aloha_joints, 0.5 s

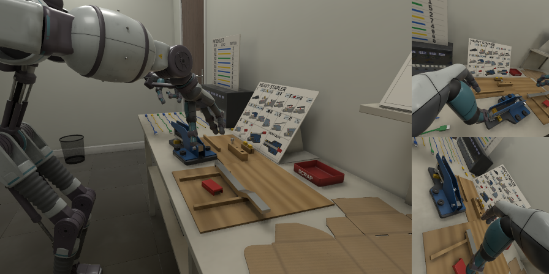R joints 109 80 -99 116 78 -40 -14, 646 -376 152, 18 -15 -97, 65 76 0, 119, tips 21 -14 152, 30 130 153, 6 129 155. L joints 91 69 -91 142 21 -47 122, 545 83 191, 11 -69 -71, -99 -16 0, 34, tips 21 -20 153, 21 -95 154, 9 -55 93. Torso joints 474. Camera 534 -1143 385, 14 95 -30, 99 -14 0
[1.595, 1.199, -1.581, 2.475, 0.360, -0.817, 2.123, 0.29, 0.021, -0.020, 0.153, 0.021, -0.095, 0.154, 0.009, -0.055, 0.093, 1.906, 1.394, -1.722, 2.031, 1.370, -0.692, -0.253, 1.00, 0.021, -0.014, 0.152, 0.030, 0.130, 0.153, 0.006, 0.129, 0.155, 0.474]

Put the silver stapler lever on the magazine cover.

[1.595, 1.198, -1.581, 2.475, 0.359, -0.818, 2.124, 0.29, 0.021, -0.020, 0.153, 0.021, -0.096, 0.154, 0.009, -0.055, 0.093, 1.894, 1.394, -1.719, 1.999, 1.364, -0.682, -0.189, 0.87, 0.022, -0.001, 0.153, 0.030, 0.118, 0.155, 0.006, 0.122, 0.155, 0.474]
